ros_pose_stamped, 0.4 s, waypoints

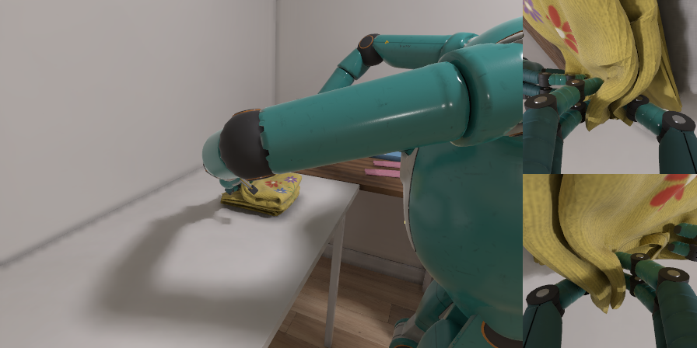R 591 -142 860, 48 67 -57, -38 74 55, 6, tips 0 -13 145, 12 10 146, -12 10 146. L 571 -32 866, 22 -80 -56, 47 59 -66, 10, tips 0 13 144, 12 -14 146, -12 -14 146. Base. Camera 118 694 1229, 44 -82 -37, -88 -48 -1
right_pose: {position: {x: 0.5910, y: -0.1419, z: 0.8602}, orientation: {x: -0.095, y: 0.880, z: 0.347, w: 0.310}}
right_gripper: {position: 0.0064}
right_thumb: {thumb_x: 0.0000, thumb_y: -0.0134, thumb_z: 0.1453}
right_index: {index_x: 0.0115, index_y: 0.0101, index_z: 0.1462}
right_middle: {middle_x: -0.0115, middle_y: 0.0099, middle_z: 0.1463}
left_pose: {position: {x: 0.5707, y: -0.0318, z: 0.8659}, orientation: {x: 0.167, y: 0.867, z: -0.420, w: 0.210}}
left_gripper: {position: 0.0100}
left_thumb: {thumb_x: 0.0000, thumb_y: 0.0134, thumb_z: 0.1442}
left_index: {index_x: 0.0115, index_y: -0.0140, index_z: 0.1459}
left_middle: {middle_x: -0.0115, middle_y: -0.0135, middle_z: 0.1458}
base: {forward: 0.0000, left: 0.0000, turn_left: 0.000}

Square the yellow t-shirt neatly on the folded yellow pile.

right_pose: {position: {x: 0.6027, y: -0.1341, z: 0.8602}, orientation: {x: -0.084, y: 0.884, z: 0.326, w: 0.326}}
right_gripper: {position: 0.0284}
right_thumb: {thumb_x: 0.0000, thumb_y: -0.0254, thumb_z: 0.1453}
right_index: {index_x: 0.0115, index_y: 0.0243, index_z: 0.1463}
right_middle: {middle_x: -0.0115, middle_y: 0.0241, middle_z: 0.1463}
left_pose: {position: {x: 0.5838, y: -0.0348, z: 0.8657}, orientation: {x: 0.168, y: 0.866, z: -0.421, w: 0.211}}
left_gripper: {position: 0.0340}
left_thumb: {thumb_x: 0.0000, thumb_y: 0.0278, thumb_z: 0.1458}
left_index: {index_x: 0.0115, index_y: -0.0252, index_z: 0.1469}
left_middle: {middle_x: -0.0115, middle_y: -0.0257, middle_z: 0.1468}
base: {forward: -0.0001, left: 0.0000, turn_left: 0.000}
